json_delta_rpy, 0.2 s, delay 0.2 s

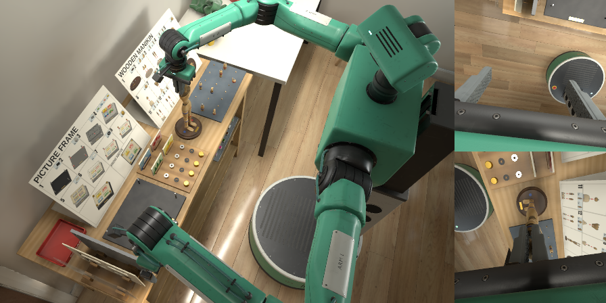R 656 13 289, 0 0 -100, 100 -5 0, 6. L 436 564 366, 0 0 -100, 0 -100 0, 110. Base. Camera 245 717 1252, 15 -48 -86, -93 -36 4

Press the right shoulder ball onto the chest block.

{"right": {"position": {"x": 0.4, "y": -1.3, "z": -1.8}, "grip": 0.00}}
